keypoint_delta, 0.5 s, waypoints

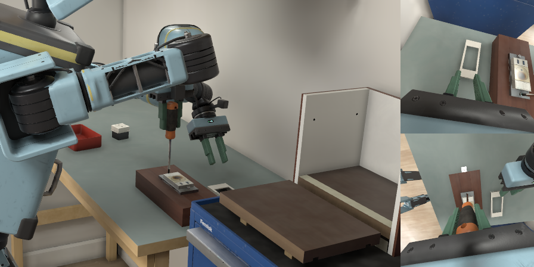R -54 525 1699, 1 100 -1, 83 0 56, 33. L 83 642 1763, 32 77 -56, -87 0 -49, 30. Base. Camera 728, 2 31 95, 100 -5 0

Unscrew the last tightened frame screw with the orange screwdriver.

R499502496548500512451500491 L500500500 B500500500
